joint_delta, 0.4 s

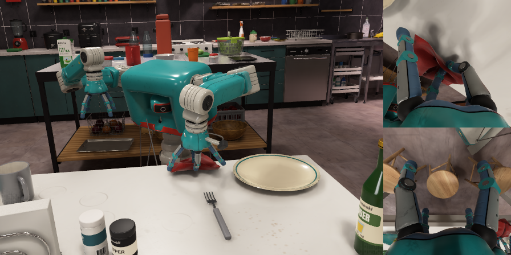R joints 104 22 -49 85 91 -115 -4, 447 9 102, 0 0 -100, 0 100 0, 126, tips 0 -73 123, 72 0 123, 0 72 123, -72 0 123. L joints 97 86 -87 66 -65 96 48, 503 534 27, -14 -16 -98, 66 72 -21, 0, tips 0 5 123, 83 0 119, 0 -7 122, -75 0 122. Torso joints 185. Camera 1182 1079 426, -74 -60 -31, -63 78 -3

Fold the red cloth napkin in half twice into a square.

L496381496241479550368500t500468471i502500498m500540456r499500500
